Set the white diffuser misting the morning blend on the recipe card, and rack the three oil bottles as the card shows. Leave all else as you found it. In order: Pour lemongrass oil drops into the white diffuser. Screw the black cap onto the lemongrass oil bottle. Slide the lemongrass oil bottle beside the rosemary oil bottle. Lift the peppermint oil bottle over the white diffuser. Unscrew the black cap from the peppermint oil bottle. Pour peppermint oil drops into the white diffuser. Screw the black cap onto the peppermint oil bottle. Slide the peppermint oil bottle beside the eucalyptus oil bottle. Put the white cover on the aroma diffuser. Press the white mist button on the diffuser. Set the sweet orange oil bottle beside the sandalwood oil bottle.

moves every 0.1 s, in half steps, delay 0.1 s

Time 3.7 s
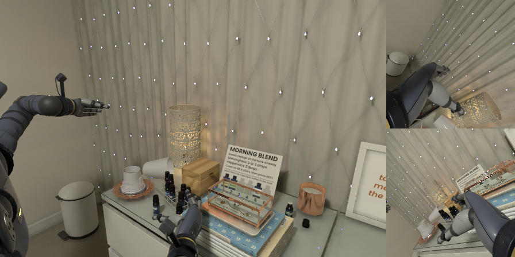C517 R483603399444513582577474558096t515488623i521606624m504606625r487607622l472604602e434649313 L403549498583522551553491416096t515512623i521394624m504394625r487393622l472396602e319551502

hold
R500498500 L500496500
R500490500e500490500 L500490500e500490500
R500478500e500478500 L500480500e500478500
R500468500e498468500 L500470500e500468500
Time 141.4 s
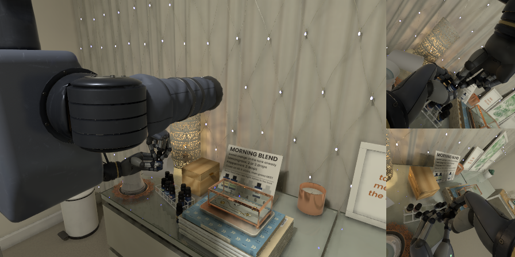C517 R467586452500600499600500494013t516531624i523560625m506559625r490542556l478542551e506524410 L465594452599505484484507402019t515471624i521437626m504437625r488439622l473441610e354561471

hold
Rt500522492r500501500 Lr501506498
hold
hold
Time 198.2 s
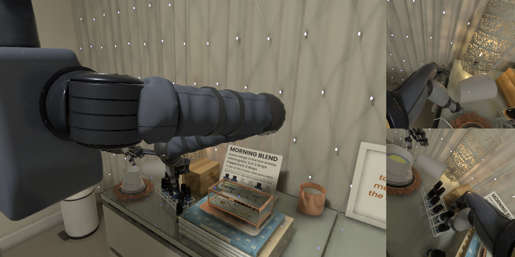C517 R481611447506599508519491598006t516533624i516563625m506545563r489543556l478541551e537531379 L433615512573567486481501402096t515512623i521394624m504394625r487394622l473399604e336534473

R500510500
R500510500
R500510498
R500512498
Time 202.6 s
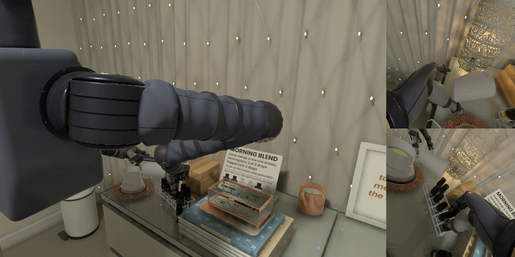C517 R481616447506600508519491598010t516531624i516566625m506545563r489543556l478541551e536536380 L440622511573567486480501402096t515512623i524394624m506394625r490460566l479461560e343537476

R494480499504502501500i500499500m500498507r500498506l501498505 L528524493t500498501i500503501m500501500
R480488496510506502500m500498507r500499504l500499504 L519516497t499490501i500514501m500510500
R465490492516510503500i499500500m500501504r500501505l501499506e488524510 L511510498t499489501i500515501m500512500
R443488488525514507500i499501500m500501504r500500505 L504504499t500487501i500512500m500512500
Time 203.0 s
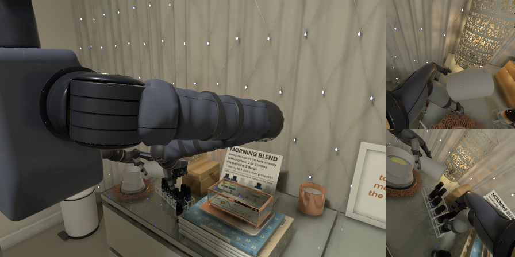C517 R478612447505599513522486597011t515528624i516566625m506543570r490541560l478540555e536535379 L446627509573567486480501402090t515506624i524404626m506400625r490460566l479461560e350541478

R425490486533518510500t500499500m500500502l501499504 Lt500488500m500512500
R413494484538520513500m500500502r500499503l500500502 L500500500t500494500i500505500m500510500
R406496483542522516500m500500502e432596526 Lt500500499i500501500m500505500
R404498483543522518500e419602520 Lt500496500i500502500m500501500
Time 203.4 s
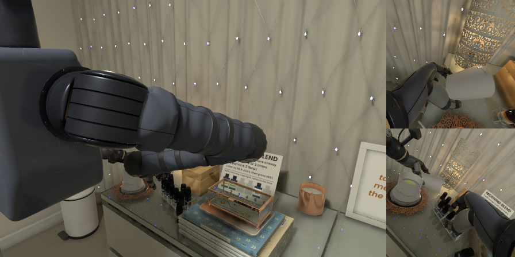C517 R462610444501593537537466586013t515527624i515567625m506544572r490540566l478539559e529549383 L446627509573567486481501402070t515497624i524411625m506413626r490460566l479461560e351542478

R404498483543522520500e412620490 Lt501481500i499507500m500505499r500500498l500499498
R414498482537520519500e413620466 Lt502467497i499514500m500512498r500500497l501500497
R428498485532516516500e420602457 Lt502462494i499518499m500516497l501500497
R447502490524510513500e438570462 Lt502464494i499519499m500517497r500500497l501500497
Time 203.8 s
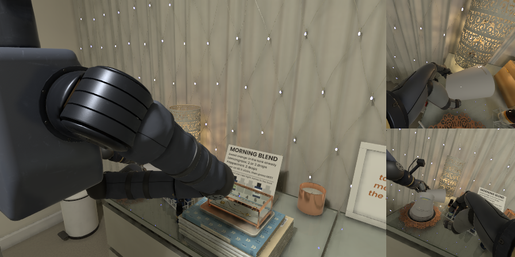C517 R442608442496578562555450567013t515527624i515567625m507544574r490540566l478539559e511573382 L446627509573567486481501402067t515494624i524411625m506413625r490460564l479461558e351542478

R467502494517506507500e458544474 Lt502464494i498521499m500518497r500500497
R482500497509504504500e476522486 Ll500500497
Lt503465494i498520499r500500497
R498502500
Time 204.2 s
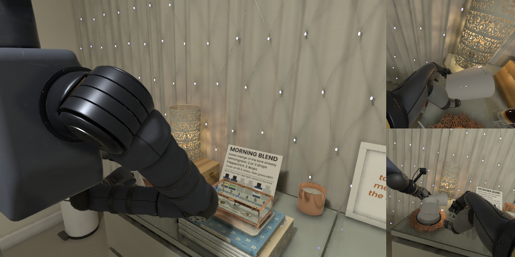C517 R435608441496571570561446558013t515527624i515567625m507544574r490540566l478539559e501584376 L446627509573567486481501402066t515493625i524411625m506413625r490460561l479461555e351542478

R500502500 L500500498t503466495i499519499m500517497r500499497l500499498
hold
Rt507503501i500504501m500500502
Rt532519495i499526499m499501520r500497508l501499503 Lr500499498l500499499
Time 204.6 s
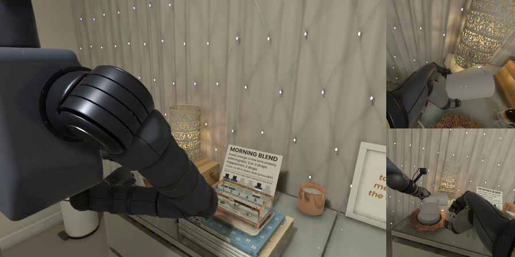C517 R435608441496571570561446558013t515527624i515567625m507544574r490540566l478539559e501584376 L446627509573567486481501402066t515494625i524411625m506413625r490459558l478460553e351542478

Rt548537482i505556489m496535548r498515541l499501519
Rt543553465i511566474m495589539r494562553l490529543
Rt514558456i511548473m499605506r493598527l482572532 Lm499516497r500498499l500499499
Rt491545464i508523481r494590491l483577508
